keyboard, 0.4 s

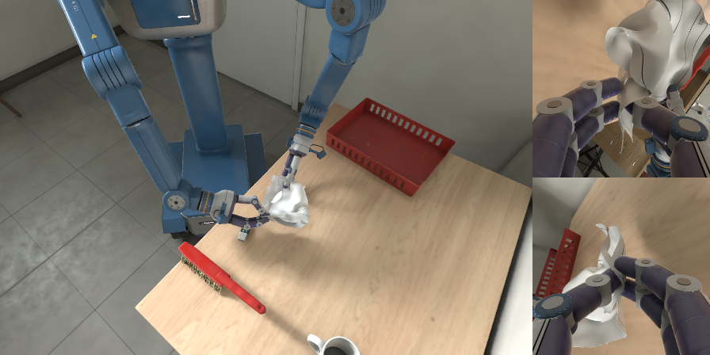R -21 732 423, 93 35 -7, -33 77 -55, 0, tips 0 -6 146, 12 2 146, -12 3 148. L 49 740 544, -36 59 -72, 5 -76 -65, 0, tips 0 8 147, 12 -7 148, -12 -6 148. Camera 799, -1 80 61, 100 2 0

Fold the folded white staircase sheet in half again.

R> r8 w3 k14 q7 L> a10 f10 s7 i1 l4
